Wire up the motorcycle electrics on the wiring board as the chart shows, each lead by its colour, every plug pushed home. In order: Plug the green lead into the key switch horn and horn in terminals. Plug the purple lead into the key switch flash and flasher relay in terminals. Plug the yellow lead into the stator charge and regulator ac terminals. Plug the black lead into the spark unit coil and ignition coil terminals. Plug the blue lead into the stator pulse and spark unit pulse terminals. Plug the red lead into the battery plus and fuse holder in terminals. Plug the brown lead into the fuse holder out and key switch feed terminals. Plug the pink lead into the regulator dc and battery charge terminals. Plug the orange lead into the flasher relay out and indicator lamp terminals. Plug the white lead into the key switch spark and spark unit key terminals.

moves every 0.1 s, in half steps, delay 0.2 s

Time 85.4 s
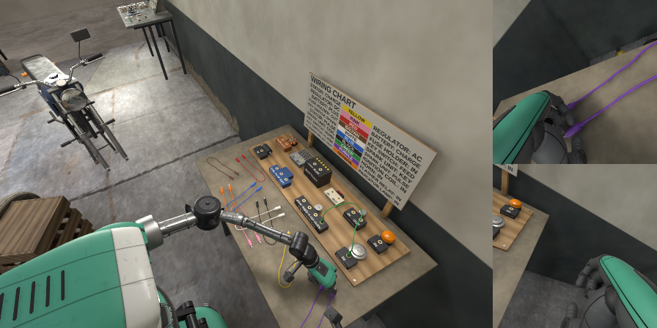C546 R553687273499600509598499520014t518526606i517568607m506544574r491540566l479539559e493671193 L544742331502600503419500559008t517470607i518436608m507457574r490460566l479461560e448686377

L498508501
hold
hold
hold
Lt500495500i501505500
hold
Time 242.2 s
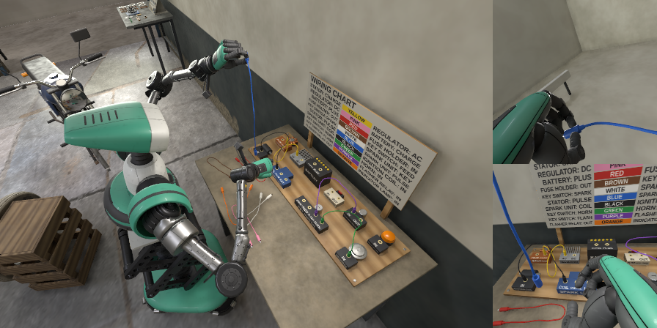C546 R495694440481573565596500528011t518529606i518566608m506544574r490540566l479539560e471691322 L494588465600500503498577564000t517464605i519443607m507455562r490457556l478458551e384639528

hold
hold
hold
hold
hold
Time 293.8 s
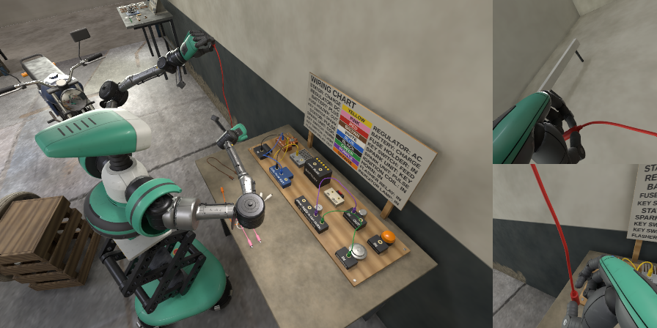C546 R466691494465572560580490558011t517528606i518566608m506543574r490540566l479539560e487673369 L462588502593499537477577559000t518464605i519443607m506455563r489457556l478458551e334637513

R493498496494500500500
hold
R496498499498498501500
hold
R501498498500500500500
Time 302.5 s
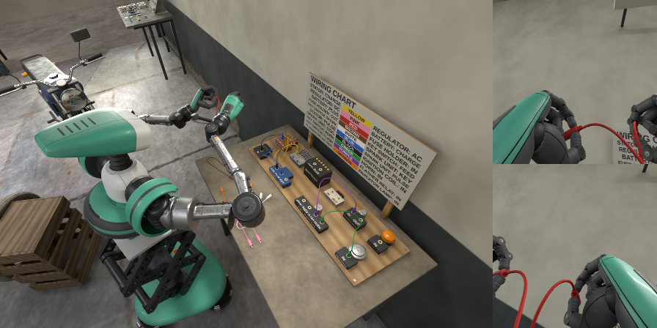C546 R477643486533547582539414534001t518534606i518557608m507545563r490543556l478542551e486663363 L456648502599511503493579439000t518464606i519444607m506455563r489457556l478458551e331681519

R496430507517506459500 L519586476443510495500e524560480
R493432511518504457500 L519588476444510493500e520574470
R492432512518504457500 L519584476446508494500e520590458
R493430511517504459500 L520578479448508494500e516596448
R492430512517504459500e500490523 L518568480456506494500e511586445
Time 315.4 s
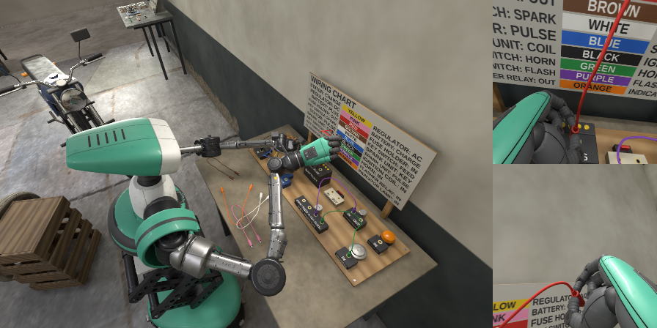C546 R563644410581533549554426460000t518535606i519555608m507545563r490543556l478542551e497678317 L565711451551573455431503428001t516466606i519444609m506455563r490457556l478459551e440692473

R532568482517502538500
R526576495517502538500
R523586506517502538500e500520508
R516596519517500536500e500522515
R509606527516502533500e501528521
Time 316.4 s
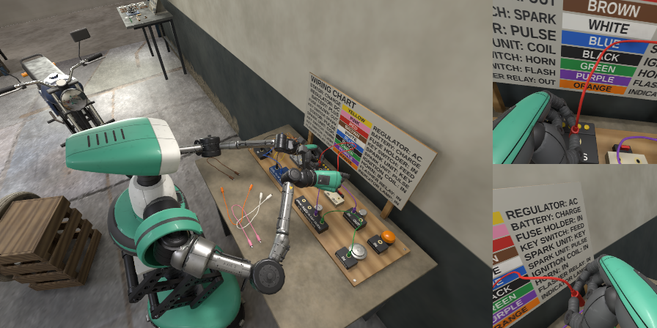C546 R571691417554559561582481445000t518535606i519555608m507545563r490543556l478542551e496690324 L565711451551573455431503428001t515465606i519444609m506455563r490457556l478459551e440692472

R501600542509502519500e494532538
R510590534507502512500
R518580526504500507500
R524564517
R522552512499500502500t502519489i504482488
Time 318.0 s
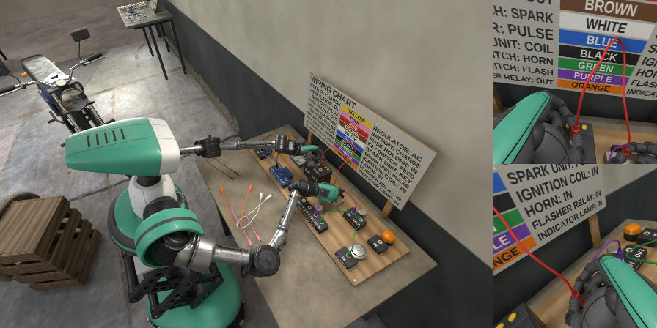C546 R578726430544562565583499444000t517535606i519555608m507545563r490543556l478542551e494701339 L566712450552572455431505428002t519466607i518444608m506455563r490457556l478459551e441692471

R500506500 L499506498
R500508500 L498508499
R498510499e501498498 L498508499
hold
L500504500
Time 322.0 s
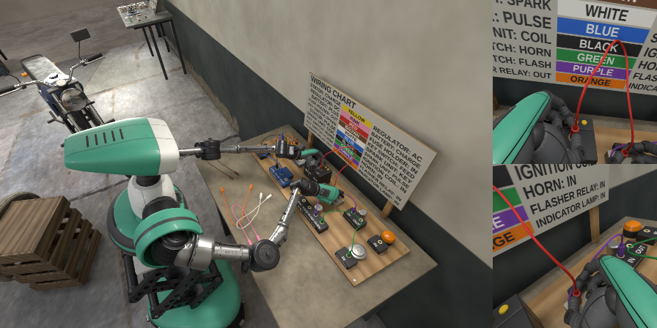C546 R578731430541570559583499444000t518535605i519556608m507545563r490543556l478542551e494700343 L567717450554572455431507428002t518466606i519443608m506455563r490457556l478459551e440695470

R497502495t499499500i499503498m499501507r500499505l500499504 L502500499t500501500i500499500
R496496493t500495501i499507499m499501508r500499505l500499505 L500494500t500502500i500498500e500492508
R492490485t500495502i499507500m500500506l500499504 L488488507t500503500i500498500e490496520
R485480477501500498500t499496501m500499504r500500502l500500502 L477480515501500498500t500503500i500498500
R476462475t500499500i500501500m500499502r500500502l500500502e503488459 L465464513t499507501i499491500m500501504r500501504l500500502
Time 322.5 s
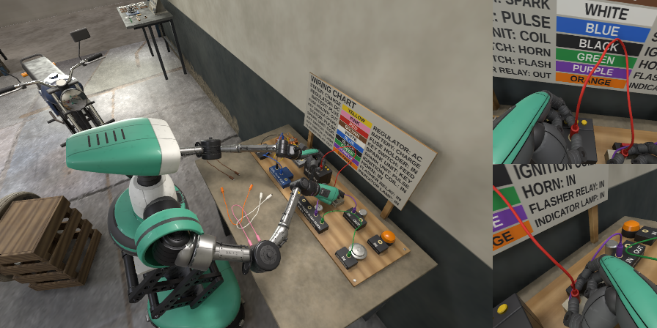C546 R577730429540571558583500444007t518531606i518562607m506545572r490541562l478540556e494700341 L566716450553573456431506428005t518468606i518441608m506455563r490457556l478459551e440694471

R467444475r500500502e505484458 L458448509t499505501m500500506l500501503
R465420478500498500500t500501500i500499500r500500502e507476460 L448430507t499503500m500500506r500502507l501502506
R455408482496494501500l501500501e507470465 L439420510503502503500m500500506
R437414495487482501500r500499501 L426430528506502508500i500500499m500501505r499500503l500500503
R416434512477472502500r500499501 L415448547509502513500r500500502l500500502
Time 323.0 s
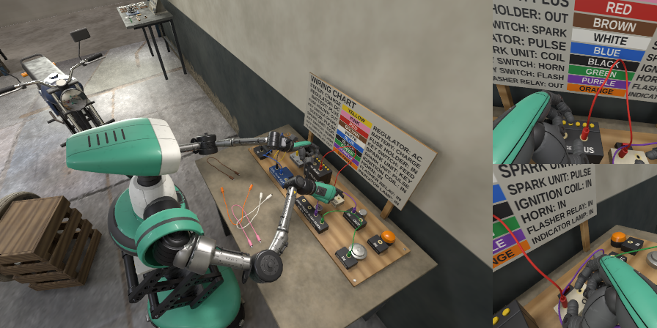C546 R570717423540570559583499444008t517531606i518564608m506544574r490541564l478540558e495698333 L556704453554572456431507428015t517474607i517432608m506456569r490459562l478460556e435694479

R405458528468462504500r500499501l500499501 L411468561512502516500m500500502r500500502
R401474535462456504500 L409478567514504518500e443480559
R400488539460454504500 L411484569514504518500r500501501l501500501e439478556
R398494541460454502500 L412484572514502518500e438478552
R395502542462454504500 L412488572514502518500e437480547
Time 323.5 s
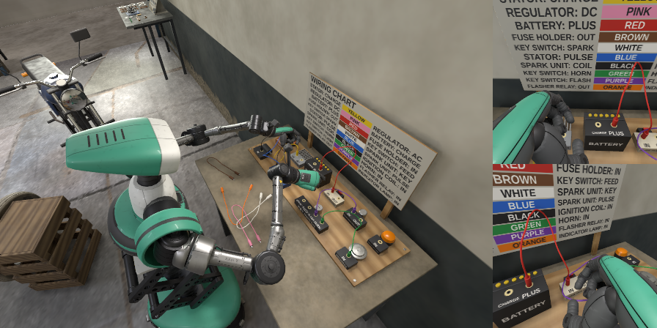C546 R545705428522586547596489475008t517531606i518563608m506544574r490540566l478539560e498690330 L532694468543583464430506429015t517474606i517433607m506457574r490459565l479461559e420689496

R397506543462454504500 L412490574514504518500
R397520543462454504500e506482545 L412490574514504518500
R397532545462454504500 L412490572516502519500
R402546542464456503500 L413488568516502519500
R410558536466462503500 L414488566514502518500
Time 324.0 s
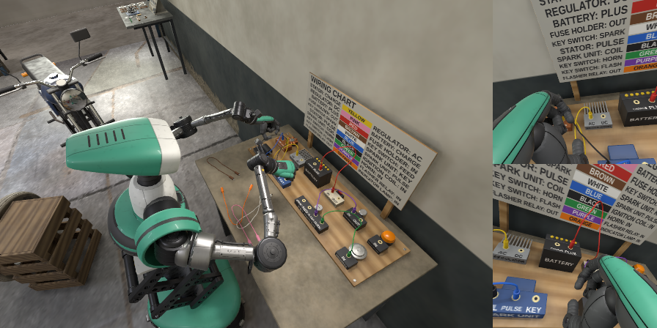C546 R521708437507597524598489514008t517531606i518563608m506544574r490540566l478539560e499687337 L512692484532591473428504431015t517474606i517432607m506457574r490460566l479461559e406686505

R428558530472468503500 L416488566514502518500
R442550524479476503500 L415490568514502518500
R458538518485482502500 L415490570514502518500
R470526511491488502500 L415488568514502518500
R486512505496494501500 L426490559512502516500
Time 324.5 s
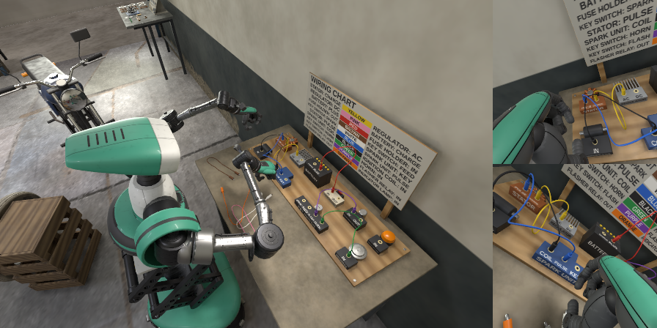C546 R501721444502600500590498543008t517531606i518563608m506544574r490540566l478539560e498688349 L490690502517597484427502432015t517474606i517432607m506457574r490460566l479461559e389680511

R496504501 L441492548509502513500
L458494534508502510500
L470494525
L484496512503500503500
hold
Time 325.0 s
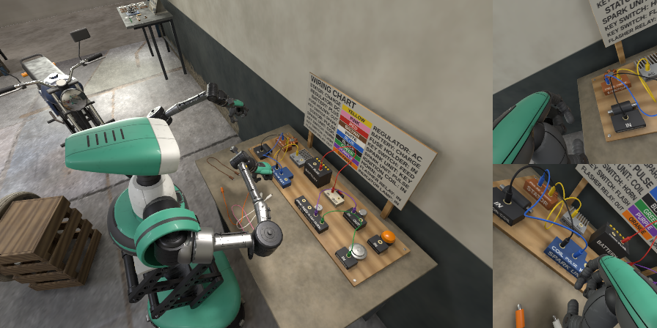C546 R499724445502600497588500547008t517531606i518563608m506544574r490540566l478539560e498689352 L474688514506600493425500433015t517474606i517432607m506457574r490460566l479461559e376675512

hold
hold
B498500504
L500500500 B493499517
B487499534
B480498551
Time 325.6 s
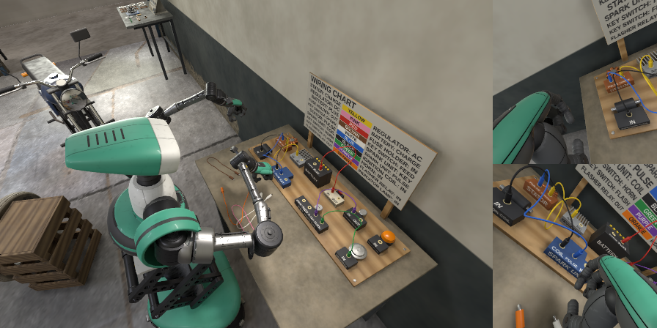C546 R498724445502600497588500548008t517531606i518563608m506544574r490540566l478539560e497689353 L471687516505600494426500433015t517474606i517432607m506457574r490460566l479461559e371675511

B475497562
B472496569
B473496569
B475497564
B479498553
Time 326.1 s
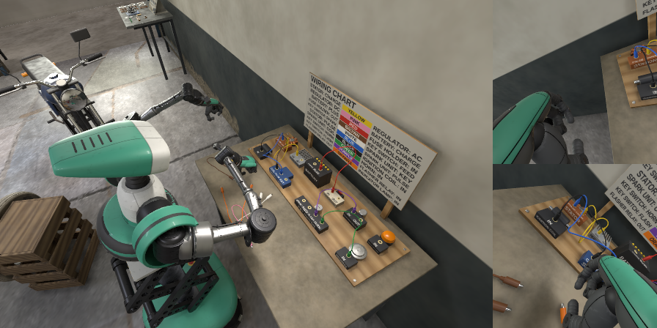C546 R474724458502600497577500564008t517531606i518563608m506544574r490540566l478539560e491689369 L434687523507600495441500419015t517474606i517432607m506457574r490460566l479461559e335675497

B486499537
B493499518
hold
hold
hold
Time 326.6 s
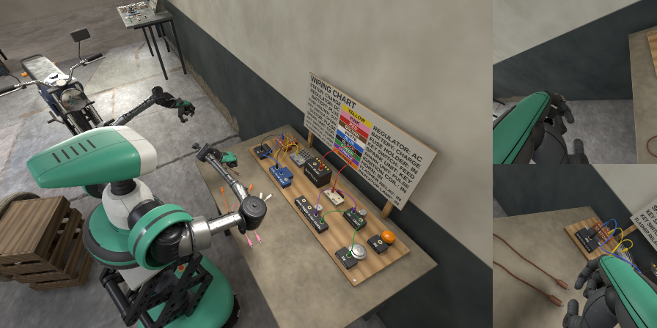C546 R456723465503600498568499574008t517531606i518563608m506544574r490540566l478539560e487689377 L408687523508600496452500412015t517474606i517432607m506457574r490460566l479461559e317675487

hold
hold
hold
hold
R502518501
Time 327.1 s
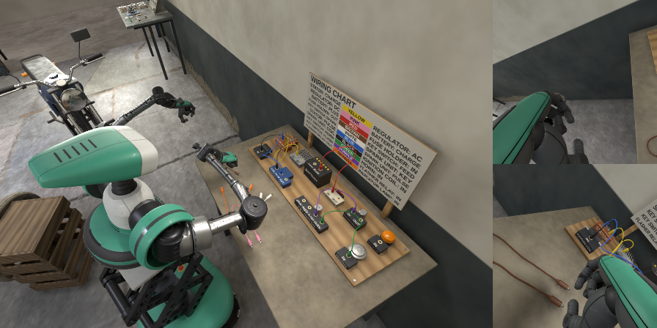C546 R457724465503600498568500574008t517531606i518563608m506544574r490540566l478539560e487689377 L409687523507600496452500412015t517474606i517432607m506457574r490460566l479461559e317675487

R500536500
R502558501500502500500
R503566503
R503564503
R502550501
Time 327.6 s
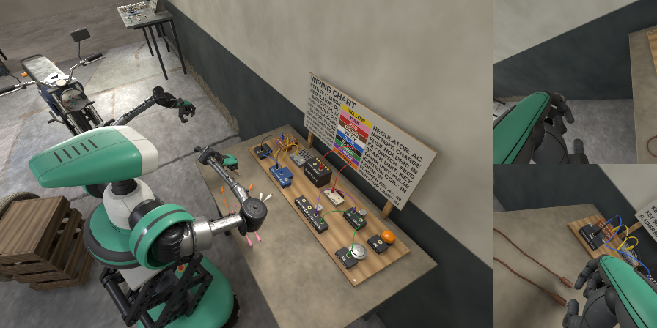C546 R457730465503600498568500573008t517531606i518563608m506544574r490540566l478539560e486692376 L409687523507600496452500412015t517474606i517432607m506457574r490460566l479461559e317675487

R500534500
R501526498e499504496
R499518498
R499514498
R499510498
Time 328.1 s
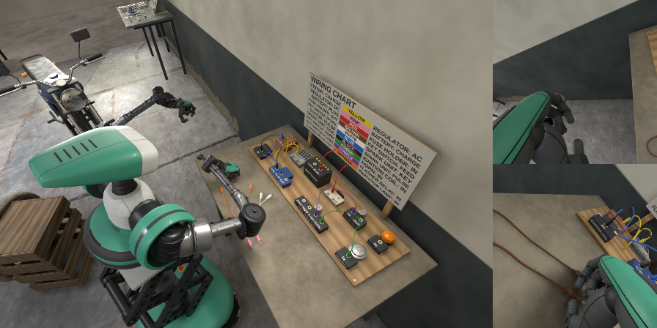C546 R458742465502600498568500573008t517531606i518563608m506544574r490540566l478539560e485697375 L409687523507600496452500412015t517474606i517432607m506457574r490460566l479461559e317675487

hold
R499502498
hold
hold
hold
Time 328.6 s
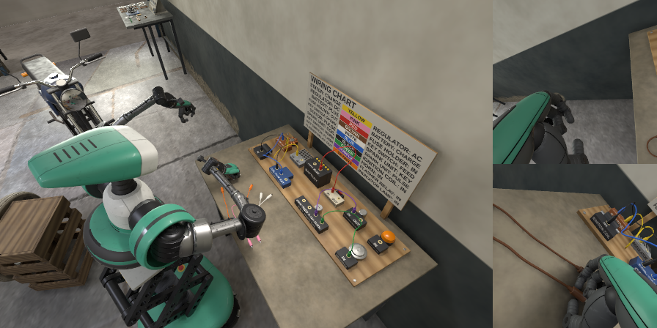C546 R458744465503600498568500573007t517531606i518563607m506544574r490540566l478539560e485697374 L409687523507600496452500412015t517474606i517432607m506457574r490460566l479461559e317675487

Rt500505500i500496501
hold
Ri500495500
Ri500495500
Rt501500498i501497498
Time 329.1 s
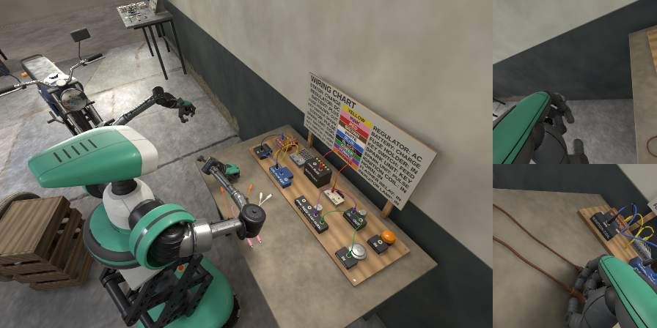C546 R458744465503600498568499573003t517534606i518561608m506543574r490540566l478539560e485697374 L409687523507600496452500412015t517474606i517432607m506457574r490460566l479461559e317675487

Rt501508495i502491495m500500498r500501498l501501498
Rt502515491i503486491m500500497r500500497
R500500500t502516491i503486492m500500497r500500497l501500497
Rt502517491i503484492m500500497r500500497l501500497
Rm500500497r500500497
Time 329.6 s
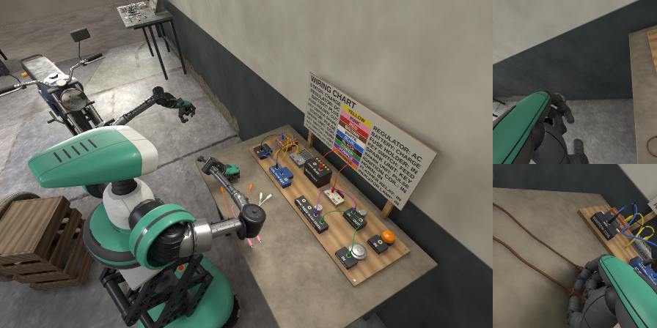C546 R458744465503600498568500573000t518536605i519558606m506544571r490540564l479540558e485697374 L409687523507600496452500412015t517474606i517432607m506457574r490460566l479461559e317675487

Ri503484491m500500497r500500497l500500498
R500500500m500500497r500500497l500500498 Lt500498500i500502500
R500490500 Lt500497499i500503499m500500499
R500478500m500500497r500501497l500501498 Lt500498500i500501500m499500500
R500462500502498499500 Lt500497499i500503499m500500499
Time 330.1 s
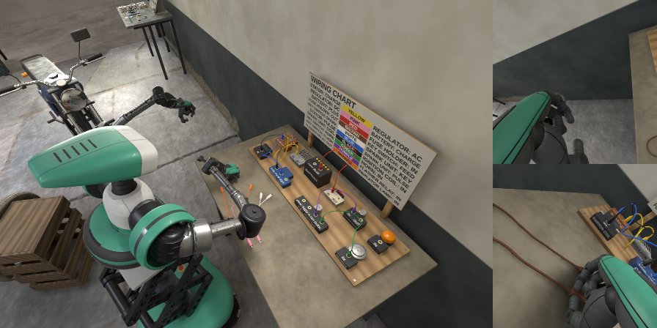C546 R458744465503600498568500573000t518537605i519557607m506544567r490540560l479539554e485697374 L409687523507600496452500412014t517474607i517433607m506457574r490460566l479461559e317675487

R502452501505496495500 Lt500500501i500500501m500500501
R506442500510490486500i503484489m500501498r499501499l500501499 Lt500498499i500502499m501500500
R508436500516486478500 Lt500501501i500499501m500500501
R508430500524480473500e522468479 Lt500501500
R511428499527476468500r500502499l500501499
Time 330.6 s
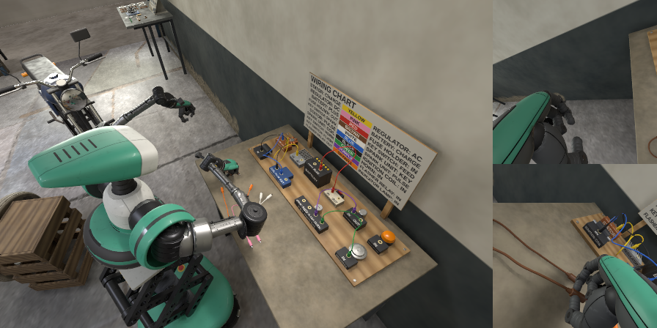C546 R458735465507600502566494575000t517537605i519557607m506544564r490541557l479541552e487694374 L409687523507600496452500412010t517471606i518435607m506457574r490460566l479461559e317675487

R513422499528474464500
R513420499529474462500
R512420501531474463500
R512420501531474463500e523472454
R512418501531472463500e522468450
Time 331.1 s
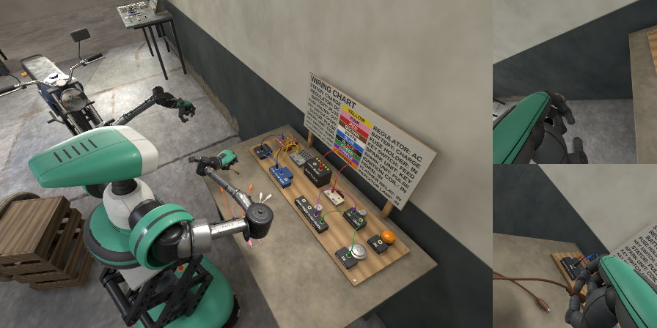C546 R463713466533589531540457581000t517537605i518557607m506545563r490543556l478542551e493685365 L409687523507600496452500412011t517472606i518434608m506457574r490460566l479461559e317675487

R514416502531472463500e518472447
R516416500531472463500e515476444
R518414501531474463500e511482445
R518412501533474463500e509482444
R518408501533472463500e504482447
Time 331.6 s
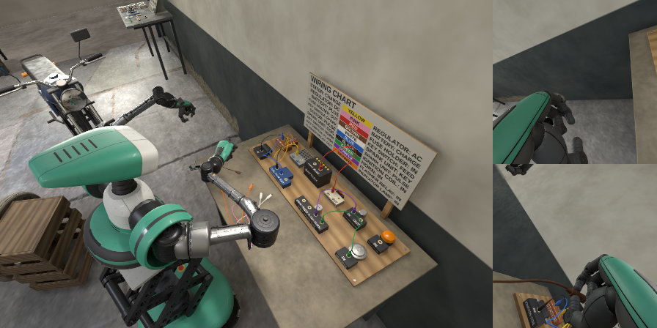C546 R466693468547566559506431572000t517537605i518557607m506545563r490543556l478542551e497679355 L409687523507600496452500412011t517472606i518434608m506457574r490460566l479461559e317675487

R518410501531472463500e503488449
R520406503531472463500e501492457
R519402505530474465500e500494469
R519392505527476468500e499494481
R517388505524480473500e500492492
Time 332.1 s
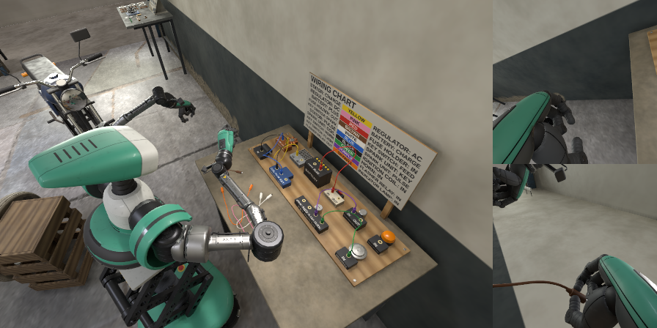C546 R471667469544527586463419545000t517537605i518557607m506545563r490543556l478542551e499675341 L409687523507600496452500412011t517472606i518434608m506457574r490460566l479461559e317675487

R514390504520482479500e501488502 L501500496
R510386503515486483500 L509500484497496495500
R506382502509492488500 L519500468495494488500
R502378499506496493500 L533504449493490479500
R499380496e497428510 L541506432493486473500
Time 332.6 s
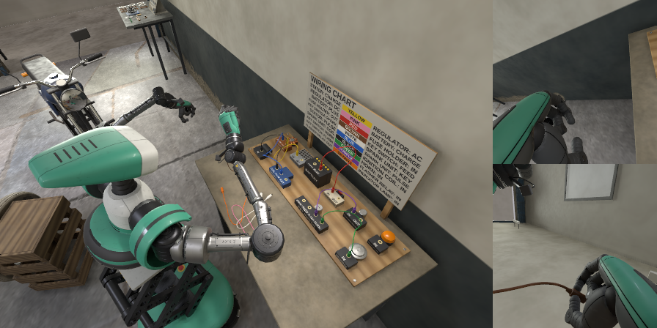C546 R474638471534503594441423524000t517537605i518557607m506545563r490543556l478542551e499669341 L410687521510599495453500411011t517472606i518434608m506457574r490460566l479461559e317675487

R499380496e492416506 L547506419489484470500
R499384498e488414505 L550506414488484468500
R498388499e481416507 L553504417488484468500
R498400499e480426505 L553508417488484468500
R501414498e479434503 L553508417488484468500
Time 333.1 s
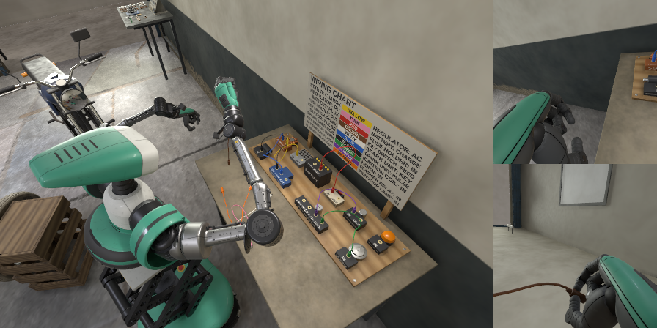C546 R475610471532501595439423521000t517537605i518557607m506545563r490543556l478542551e497654343 L421688505531595491464503407011t517472606i518434608m506457574r490460566l479461559e317677487

R501430496e481448501 L552510417488484468500
R499450496e485464500 L553510417488484468500
R501466498e491480502 L554510421489484470500
R500482500t503515492e495488505 L554514438491488479500
Re498494501 L553516458493492486500
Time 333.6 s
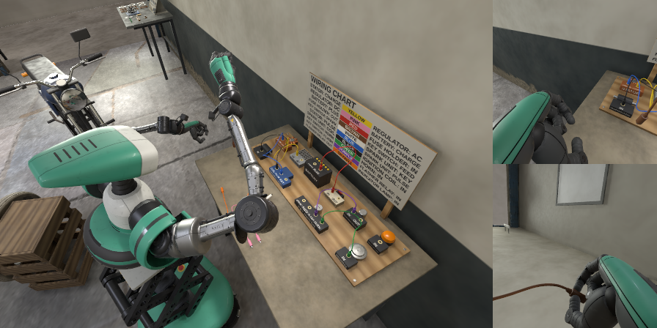C546 R474589470532501595439423522000t517537605i518557607m506545563r490543556l478542551e492638344 L437690482560579489480502402011t517472606i518434608m506457574r490460566l479461559e330687489

R500498500 L543516479
L532514490
L516506496
hold
hold
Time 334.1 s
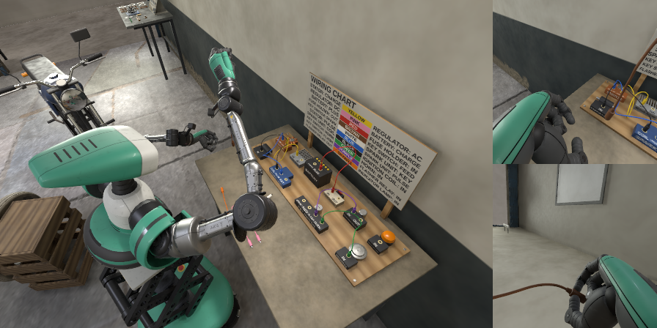C546 R475588471533501595440423522000t518537605i518557607m506545563r490543556l478542551e492637344 L448694474567573489485499401011t517472606i518434608m506457574r490460566l479461559e341692489

L500500500
hold
hold
hold
hold
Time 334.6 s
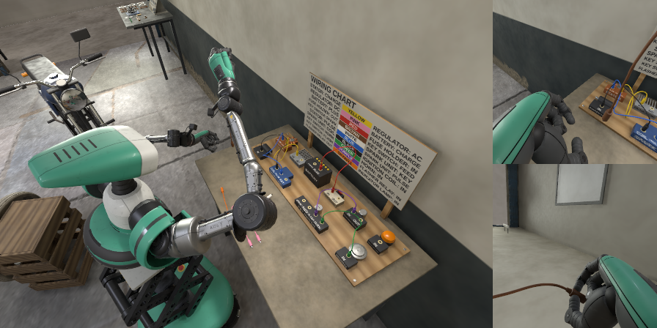C546 R474588471533501595440423522000t518537605i518557607m506545563r490543556l478542551e492637344 L449694474567573489485500401011t517472606i518434608m506457574r490460566l479461559e342693489

hold
hold
hold
hold
hold
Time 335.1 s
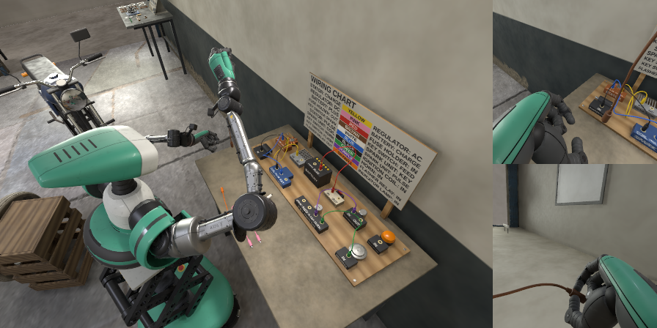C546 R474588471533501595440423522000t518537605i518557607m506545563r490543556l478542551e492637344 L449694474567573489485499401011t517472606i518434608m506457574r490460566l479461559e342693489

hold
hold
hold
hold
L518498503504500499500
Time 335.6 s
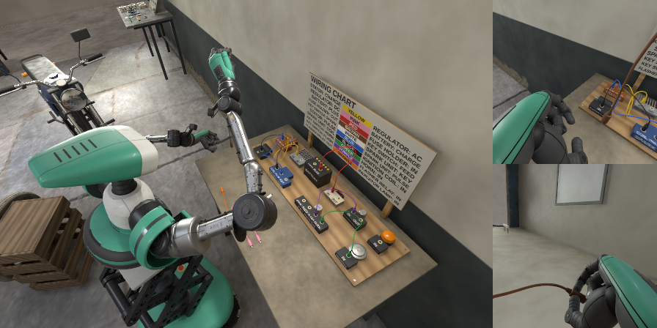C546 R474588471533501595440423522000t518537605i518557607m506545563r490543556l478542551e492637344 L449694474567573489485499401011t517472606i518434608m506457574r490460566l479461559e342693489

Ri504483488 L536498504509500498500
L553500504511500497500
L559500504511500497500
L554500500509500498500
L545500496
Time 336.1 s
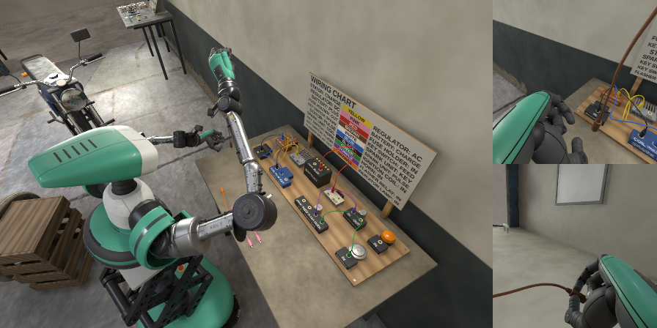C546 R475588471533501595440423522000t518537605i519557607m506545563r490543556l478542551e492637344 L458694475568573494485506401011t517472606i518434608m506457574r490460566l479461559e351694488

L533498494502500499500e532496498
L522498496
L511500499
hold
hold
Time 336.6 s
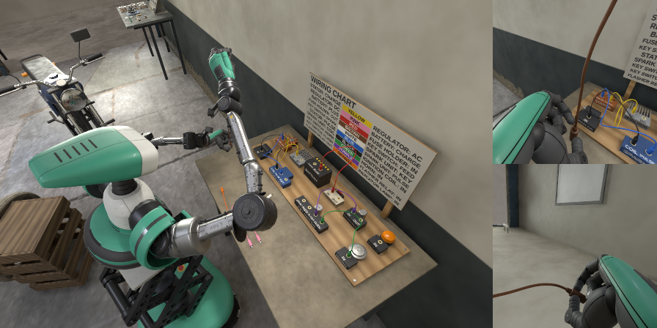C546 R475588471533501595440423522000t518537605i519557607m506545563r490543556l478542551e492637344 L466694474569573496485509402011t517472606i518434608m506457574r490460566l479461559e358694487

hold
hold
L497498497
L493498494498500499500
L493498494
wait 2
